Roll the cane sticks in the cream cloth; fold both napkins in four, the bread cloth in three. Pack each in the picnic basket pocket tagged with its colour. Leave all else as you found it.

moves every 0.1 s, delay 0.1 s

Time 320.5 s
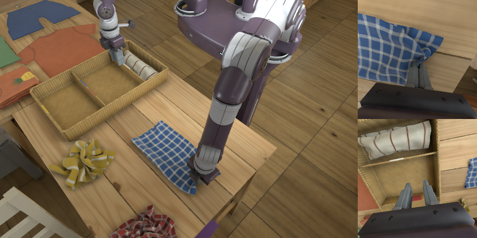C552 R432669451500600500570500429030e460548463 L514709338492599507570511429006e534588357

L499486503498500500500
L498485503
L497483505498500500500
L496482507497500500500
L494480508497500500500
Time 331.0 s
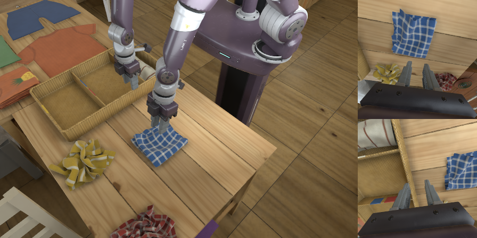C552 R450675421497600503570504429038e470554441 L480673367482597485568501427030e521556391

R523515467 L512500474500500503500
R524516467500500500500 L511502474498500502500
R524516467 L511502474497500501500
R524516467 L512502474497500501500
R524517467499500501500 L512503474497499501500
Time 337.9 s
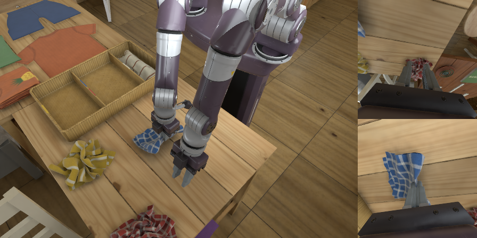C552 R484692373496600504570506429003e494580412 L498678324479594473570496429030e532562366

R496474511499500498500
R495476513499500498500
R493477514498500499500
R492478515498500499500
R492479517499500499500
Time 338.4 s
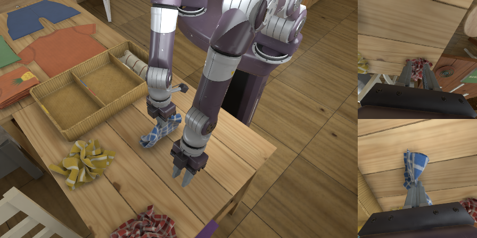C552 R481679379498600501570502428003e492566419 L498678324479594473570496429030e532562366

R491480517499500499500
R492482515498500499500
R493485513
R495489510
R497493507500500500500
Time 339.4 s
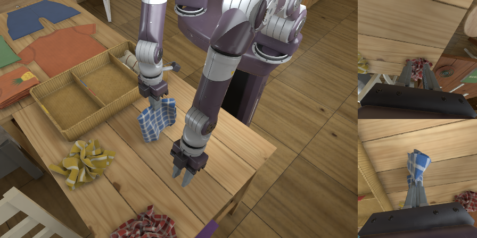C552 R476668388500600498570499429003e489554428 L498678324479594473570496429030e532562366

hold
hold
hold
hold
hold
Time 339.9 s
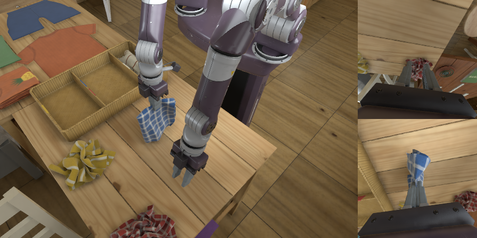C552 R476668388500600498570499429003e489554428 L498678324479594473570496429030e532562366

hold
hold
hold
hold
hold
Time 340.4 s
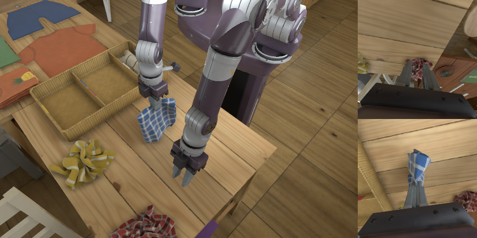C552 R476668388500600498570499429003e489554428 L498678324479594473570496429030e532562366

hold
hold
hold
hold
hold
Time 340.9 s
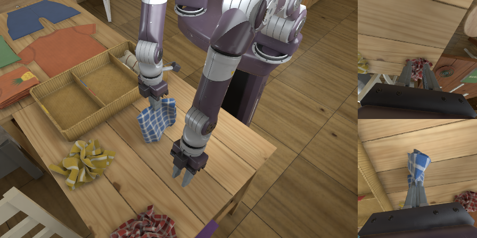C552 R476668388500600498570499429003e489554428 L498678324479594473570496429030e532562366

R497499505
R493499510499500499500
R488499516498500499500
R484498522498500499500
R479498528497500499500
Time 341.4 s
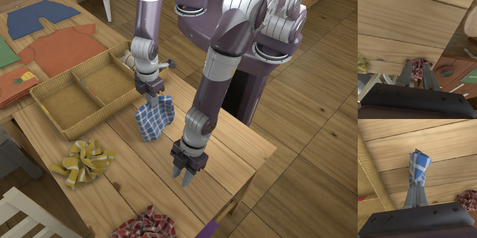C552 R472668392501600496570497429003e487553430 L498678324479594473570496429030e532562366

R476498532497500499500
R475497533497500499500
R475498533497500499500
R475499532497500499500
R475500532497500499500
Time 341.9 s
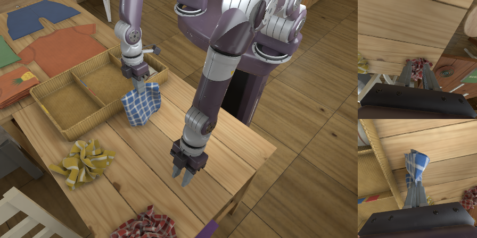C552 R458667408503599490570490429003e478550441 L498678324479594473570496429030e532562366

R476500530497500499500
R476501529497500499500
R477502528497500499500
R477502526497500499500
R478502525497500499500
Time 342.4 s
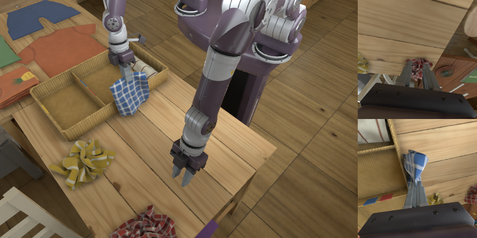C552 R445668423506598483570484430003e469550453 L498678324479594473570496429030e532562366

R480504524497500498500
R480506522496500498500
R481507521495500498500
R483509519495500498500
R485511517496500498500
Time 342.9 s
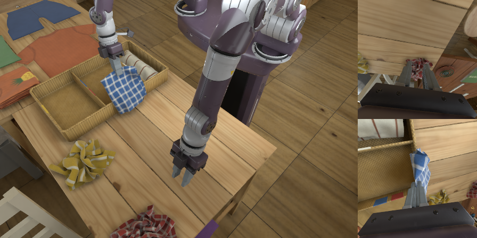C552 R434671435511596475569475432003e460555462 L498678324479594473570496429030e532562366

R486512517496500498500
R486512517495501498500
R486511516495501498500
R486511516495500498500
R487511515495500498500
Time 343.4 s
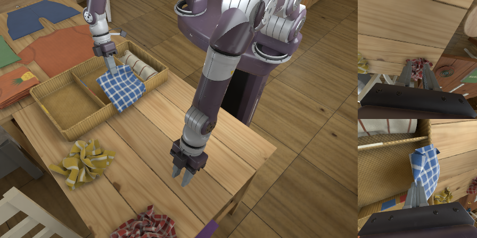C552 R426678443515593467567466434003e451563470 L498678324479594473570496429030e532562366

R488512514495500497500
R489513513496500497500
R490513512496500498500
R490512511496500498500
R490512512496500498500
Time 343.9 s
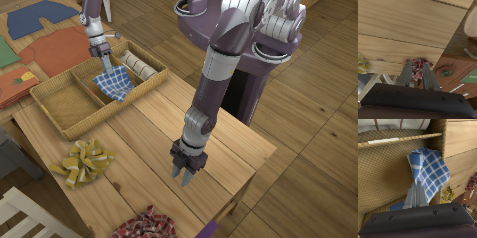C552 R419685450521589459565456438003e443574477 L498678324479594473570496429030e532562366

R491512512496500498500
R492512511497500499500
R493513509
R494512507499500500500
R494512506
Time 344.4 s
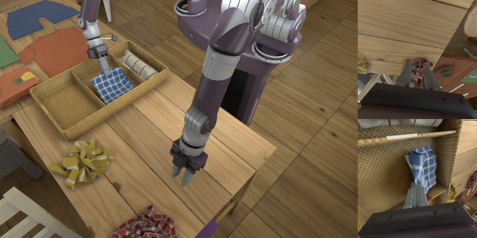C552 R414692456524586455564451441003e438584483 L498678324479594473570496429030e532562366

R495512506
R496510506
R497508506
R498506504
R499503502
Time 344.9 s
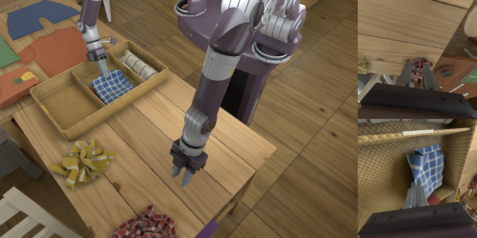C552 R411698459524585454564450441003e436591485 L498678324479594473570496429030e532562366

hold
hold
R501499500
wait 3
R501501501
R500503502
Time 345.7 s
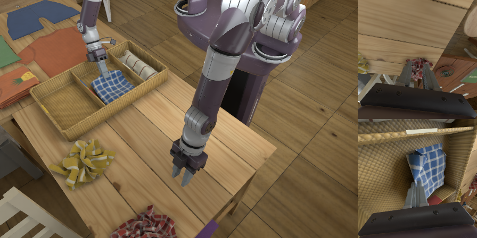C552 R410699459524586454564451441003e436592485 L498678324479594473570496429030e532562366

R499506504
R498507504
R499508505
R499507505
R499506504
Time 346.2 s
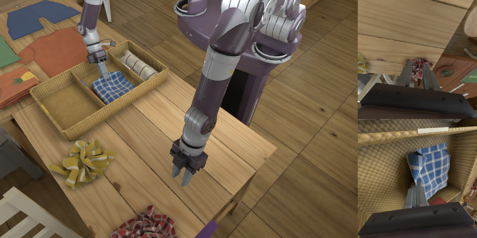C552 R409703461524586454564450441003e435596487 L498678324479594473570496429030e532562366

R499503503
R500501501
hold
R501499500
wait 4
R502498500
hold
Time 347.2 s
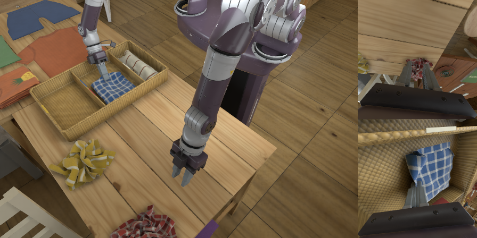C552 R408705462524586454564451441003e434599487 L498678324479594473570496429030e532562366

hold
hold
R501499500500500500505
hold
R501499500500500500508
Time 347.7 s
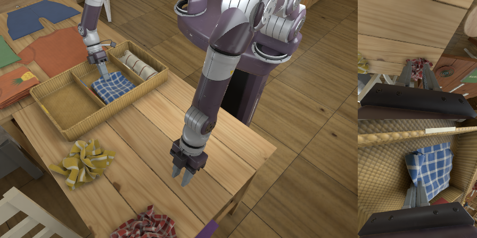C552 R409705462524586454564451441005e434598487 L498678324479594473570496429030e532562366

hold
hold
hold
R501499500500500500509
hold
hold
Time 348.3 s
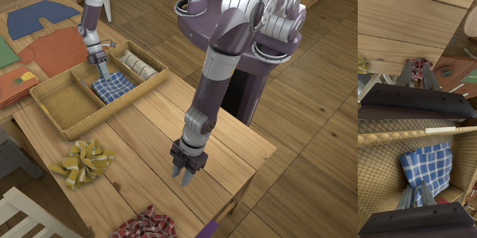C552 R409705462524586454564450441022e434599487 L498678324479594473570496429030e532562366

hold
R501498501500500500506
R499497503
R497495505
R496494507
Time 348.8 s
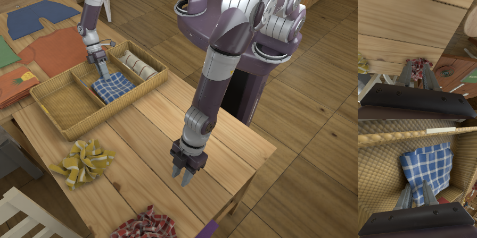C552 R408704463524586454564450441028e434599488 L498678324479594473570496429030e532562366

R495493508
R495493508
R495490508501500501500
R496486508502500502500
R497481507504500502500
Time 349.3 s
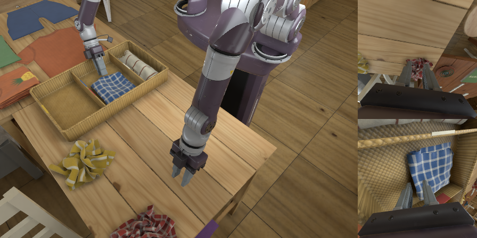C552 R405700467523586455564452440028e434597490 L498678324479594473570495429030e532562366

R498478507506500503500
R500476504507500504500
R504475499507500504500
R508475494509500505500
R511473490510500506500
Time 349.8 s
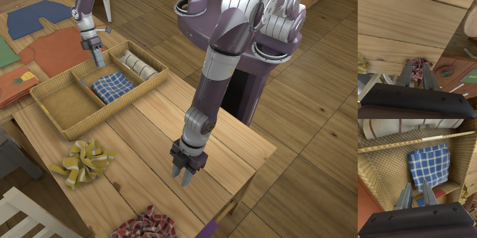C552 R404689469517592465567463435028e437583488 L498678324479594473570495429030e532562365

R513472487510500506500
R514473486510500506500
R513476488509500506500
R510481491507500505500
R507488495504500502500
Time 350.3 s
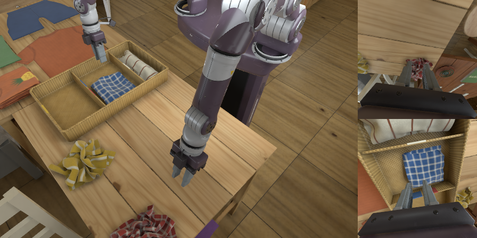C552 R410676463504598482570484430028e447564478 L498678324479594473570496429030e532562366

R503494498
hold
hold
hold
R504499497 L500500499
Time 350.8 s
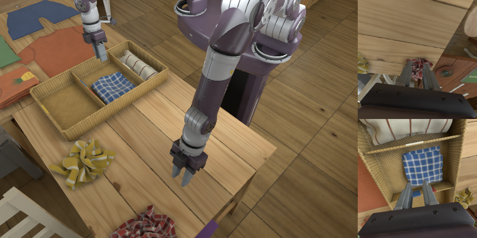C552 R411674462504599484570486430028e450561477 L498678324479594473570496429030e532562366

R507499494501500500500 L499500497500500501506
R511499489 L496501495
R515499484502500501500 L494503493500500500507
R520499479502500501500 L492504490
R523499475502500500500 L491504489499500501506
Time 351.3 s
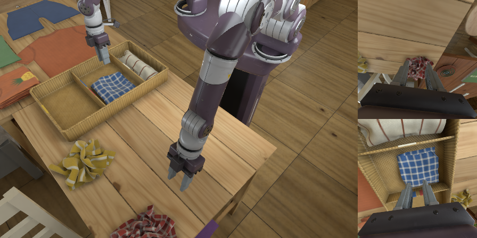C552 R416674456503599486570488429028e452559473 L495679321479594473570496429043e531564364

R523499475502500500500 L491504489
R523499475503500501500 L490504489500500501506
R522499475 L490504489500500501500
R522499475502500500500 L490504489499500501507
R523499476502500500500 L490504489
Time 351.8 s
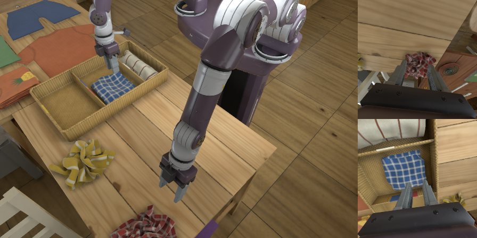C552 R428674442502600491570493429028e458556463 L490682315478593472570496429062e528570362

R523498476502500500500 L490504489499500501506
R522499476502500500500 L490504489
R522499475502500500500 L490503489499500501506
R523500475503500500500 L490504490
R522499476 L490503490499500501506
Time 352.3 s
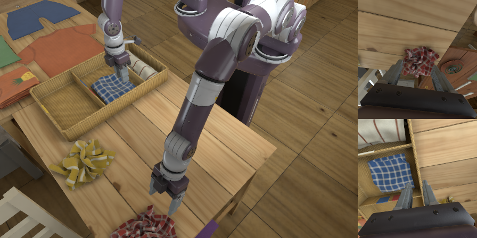C552 R441673429501600496570497428028e465555453 L484684308477593471570496429074e526576359

R520499478502500500500 L491503491
R517499482 L493502493
R512499487501500500500 L495502495
R508500492 L497500496
R505500497 L499500499
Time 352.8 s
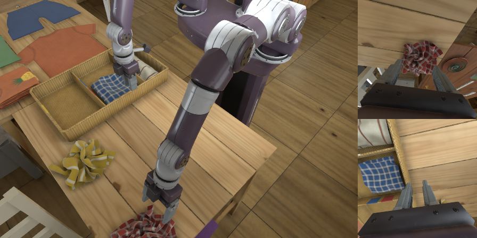C552 R449673419500600500570500428028e471555445 L480686304476593471570496429080e525582358

hold
hold
hold
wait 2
R500500501
hold
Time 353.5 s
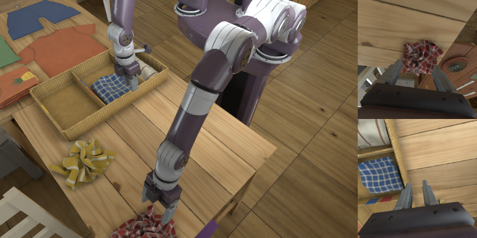C552 R450674419500600500570500428028e472555444 L480687304476593471570496429080e525583358

R500499502
hold
R500499501
hold
L500499501500498500500
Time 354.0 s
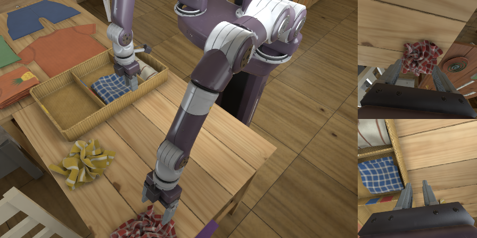C552 R450674419500600500570500428028e472555444 L480687304476593471570496429080e525583358

L499499502500496501496
L499500504501493502500
L498500505502489503491
L498500506502486503500
L498500506502484503496
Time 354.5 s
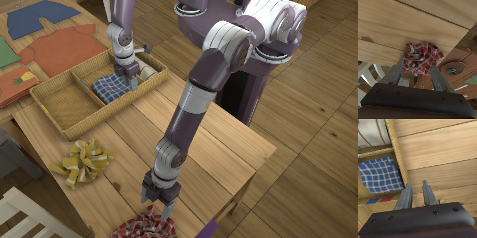C552 R450674419500600500570500428028e472555444 L479687305477592470579500439071e524583359

L497500506502483503500
L497500507502483504495
L498501507502484504500
L498501506502483504496
L497500506502483503500
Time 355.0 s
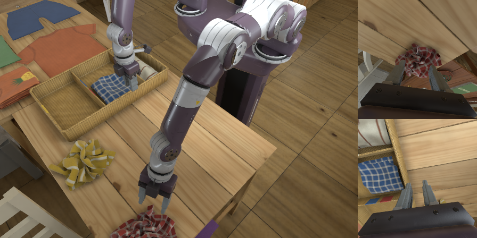C552 R450674419500600500570500428028e472555444 L477688308481592467594507466058e521583361

L497500507502483503495
L498501507502484503500
L498502507502484504497
L497503507501483504500
L498503506501483503500
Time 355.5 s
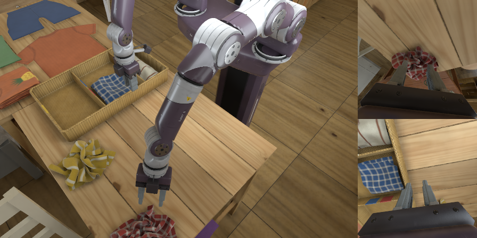C552 R450674419500600500570500428028e472555444 L476689311486593465599514497050e519585364

L498505505500483502500
L498506505500483502495
L498507505500483502500
L498508505499483502500
L498508505499483501500
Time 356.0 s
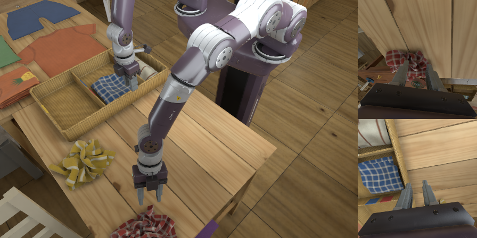C552 R450674419500600500570500428028e472555444 L474692313494592462594518528045e516590367

L499508505500483501493
L498507505499483502500
L498507504499483502500
L499507504499485501500
L500506504500488501500
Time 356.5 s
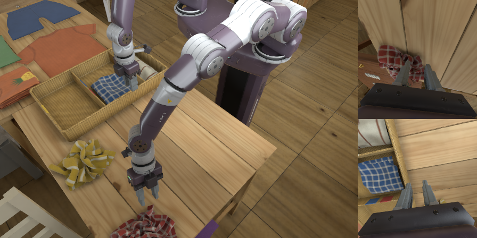C552 R450674419500600500570500428028e472555444 L473697315504592461580520556038e513598370

L500504503500491501500
L500501502499494501500
hold
L501499501
hold
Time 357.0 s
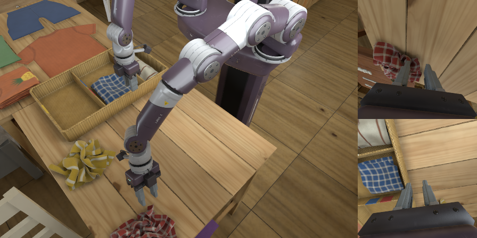C552 R450674419500600500570500428028e472555444 L472699316508592461572522566038e511602371

hold
L501498500501504500500
L503497499501508500496
L504495499501513501500
L506495500501517501500
L506495500501518501500
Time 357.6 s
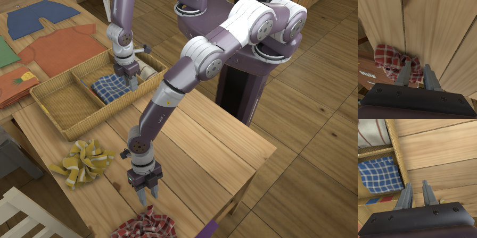C552 R450674419500600500570500428028e472555444 L473698316503592461579521557034e513599370

L506495500501518501495
L506494499501518501500
L505494499501518501500
L505496500500518501500
L505499500499518501496
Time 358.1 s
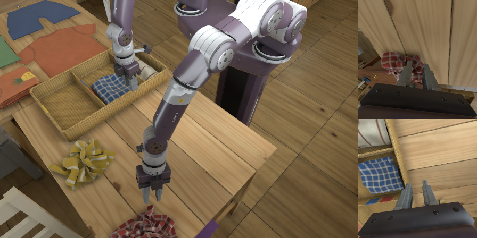C552 R450674419500600500570500428028e472555444 L476696315489593464594522528029e517591367

L504500500498518501500
L503501500497518501500
L503501500496518501500
L504501500496517501494
L503501501497517502500
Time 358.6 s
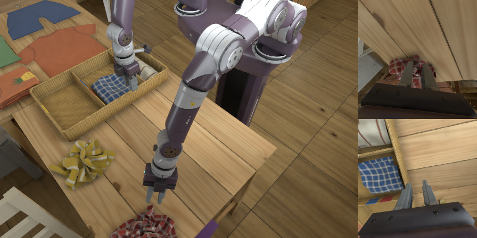C552 R450674419500600500570500428028e472555444 L477696314475591466597524494025e521588364

L503502501497517502500
L502504500497514501500
L500505499498510501500
L499506499
L498507499
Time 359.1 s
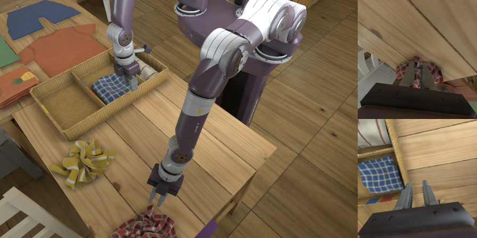C552 R450674419500600500570500428028e472555444 L478698314465588469591525467019e523588359

L497507498
L497508498
L497508498
L497507498
L497506498
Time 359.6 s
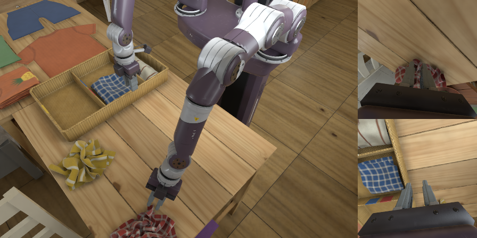C552 R450674419500600500570500428028e472555444 L476703312464588470591525466019e521593358

L498504499
hold
hold
hold
hold
L501499501499500500496
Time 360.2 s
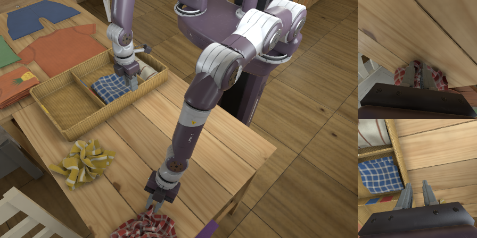C552 R450674419500600500570500428028e472555444 L475705312464588470591525466019e521595357

hold
hold
hold
L501499502500500500493
hold
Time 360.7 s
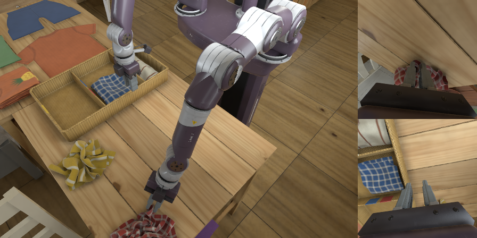C552 R450674419500600500570500428028e472555444 L475705311464588469591525466015e521596358

L501499502500500500497
L501499501
L501499501500500500506
hold
hold
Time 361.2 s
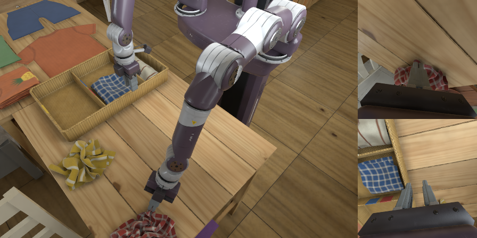C552 R450674419500600500570500428028e472555444 L475705311464588469591525466006e521595358

L501500502500500500497
hold
hold
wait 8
L501498502
hold
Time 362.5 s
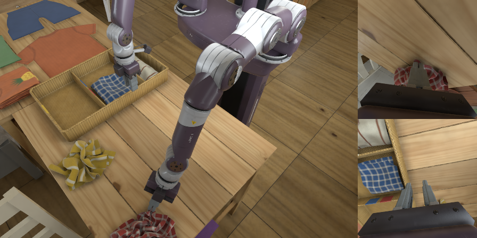C552 R450674419500600500570500428028e472555444 L475705312464588469591525466002e521596358

L501499502
hold
hold
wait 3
L502495503499502499500
L503490504498504497500
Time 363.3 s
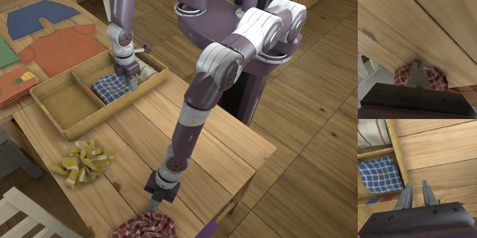C552 R450674419500600500570500428028e472555444 L475705312464588469591524465002e521595358

L503482507496506496500
L505475510495509494500
L507469513495512493500
L508467515495514492500
L507468515495516492500
